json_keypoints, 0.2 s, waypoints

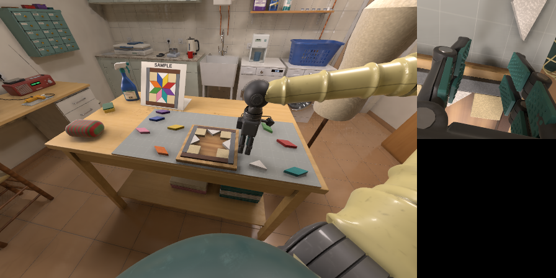R 468 -342 942, 0 0 -100, -78 63 0, 47. Base. Head -22 41. Camera 128 -32 1361, 70 -28 -66, -38 -93 0
{"arm": {"points": [468.5, -341.7, 1061.6, 494.3, -362.6, 941.6, 442.5, -320.4, 941.7]}, "base": [0.0, 0.0, 0.000], "head": [-0.387, 0.720]}

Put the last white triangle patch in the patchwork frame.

{"arm": {"points": [450.8, -350.9, 1060.6, 476.1, -372.8, 940.6, 425.2, -329.5, 940.5]}, "base": [0.2, 0.0, 0.000]}
